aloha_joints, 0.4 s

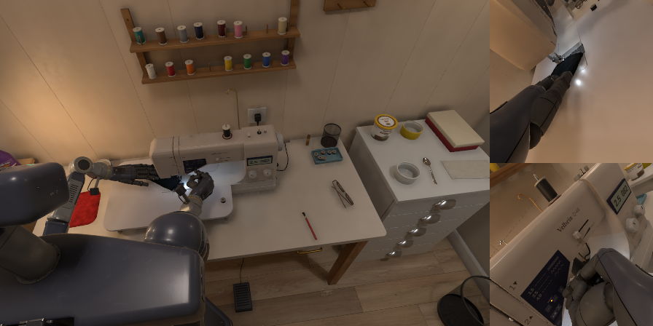R joints 23 -20 -26 119 -46 -28 119, 490 -202 928, 90 36 -24, 37 -93 0, 0, tips 21 44 80, 17 48 125, 6 43 74, -10 40 66, -22 38 60. L joints 20 38 -34 70 61 -80 -66, 545 68 810, 8 -13 -99, -19 97 -15, 29, tips 56 -104 74, 27 -143 97, 4 -153 102, -18 -145 98, -40 -123 85. Torso joints 543. Base. Camera -173 -343 1749, 64 -5 -77, -12 -99 -4
[0.343, 0.671, -0.593, 1.218, 1.061, -1.399, -1.154, 0.30, 0.056, -0.104, 0.074, 0.027, -0.143, 0.097, 0.004, -0.153, 0.102, -0.018, -0.145, 0.098, -0.040, -0.123, 0.085, 0.395, -0.351, -0.460, 2.085, -0.807, -0.484, 2.072, 0.00, 0.021, 0.044, 0.080, 0.017, 0.048, 0.125, 0.006, 0.043, 0.074, -0.010, 0.040, 0.066, -0.022, 0.038, 0.060, 0.543, 0.000, 0.000, 0.000]

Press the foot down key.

[0.343, 0.663, -0.593, 1.207, 1.059, -1.389, -1.168, 0.30, 0.056, -0.104, 0.074, 0.027, -0.144, 0.097, 0.004, -0.153, 0.102, -0.018, -0.145, 0.098, -0.040, -0.122, 0.085, 0.417, -0.362, -0.501, 2.066, -0.878, -0.477, 2.129, 0.00, 0.022, 0.044, 0.080, 0.017, 0.048, 0.124, 0.006, 0.043, 0.074, -0.010, 0.040, 0.067, -0.022, 0.039, 0.059, 0.543, 0.000, 0.000, 0.000]
